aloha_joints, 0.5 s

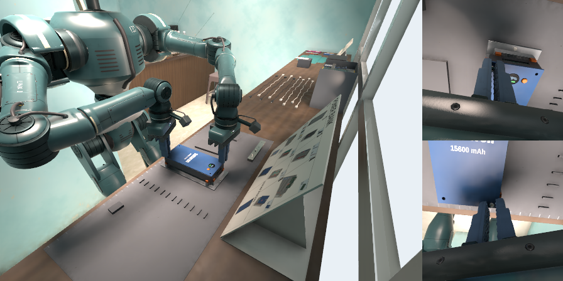R joints 69 31 -84 119 -108 94 66, 348 -77 64, 0 0 -100, 35 -94 0, 11. L joints 86 5 -100 64 -88 79 57, 525 -6 64, -1 -1 -100, -4 -100 1, 5. Torso joints 430. Base. Camera 754 -465 462, -43 72 -54, 85 52 2
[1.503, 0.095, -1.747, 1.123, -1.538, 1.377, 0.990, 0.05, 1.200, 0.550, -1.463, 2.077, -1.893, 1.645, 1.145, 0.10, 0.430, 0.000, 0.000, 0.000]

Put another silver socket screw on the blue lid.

[1.493, 0.073, -1.741, 1.088, -1.555, 1.388, -0.199, 0.00, 1.308, 0.553, -1.576, 2.075, -1.838, 1.552, -0.022, 0.10, 0.430, 0.000, 0.000, 0.000]
